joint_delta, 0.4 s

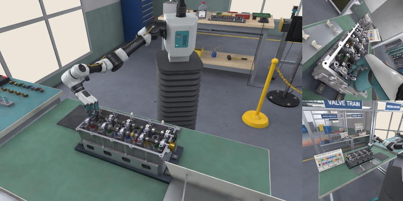R joints 41 51 60 78 -93 -85, 499 -542 170, 21 -6 -98, 44 90 4, 14, tips 15 31 124, 25 59 127, 7 60 126, -9 40 59, -21 38 54. Torso joints 365. Base. Camera 1383 -236 853, -82 1 -57, 3 100 -3

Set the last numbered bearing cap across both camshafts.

R504509514508489516523t501487500i499511499m500510499r500500504l500500502 B500500500
